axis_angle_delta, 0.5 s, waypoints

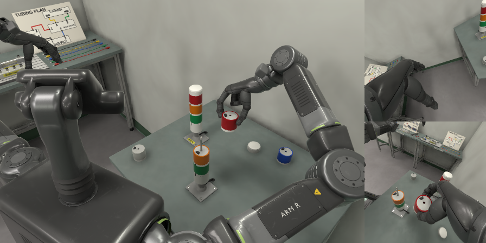R 480 -123 259, -36 9 -93, 23 97 0, 44, tips 15 16 124, 24 74 125, 6 75 125, -10 42 56, -22 42 51. L 338 502 359, 0 0 -100, -100 0 0, 96, tips 15 12 123, 21 -106 124, 4 -106 125, -13 -107 122, -28 -104 102. Base. Camera -108 -324 732, 66 42 -62, 50 -86 -5

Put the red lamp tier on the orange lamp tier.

right position: -5.4 4.8 3.3; rotation: -0.01 0.00 1.00 29.2; gripper: 2.9; thumb: 0.1 1.2 -0.1; index: -0.1 -0.6 -0.1; middle: 0.0 -0.6 -0.1; ring: 0.0 0.0 0.0; little: 0.1 -0.1 0.1
left position: -0.1 0.0 0.0
base: 0.0 0.0 0.0
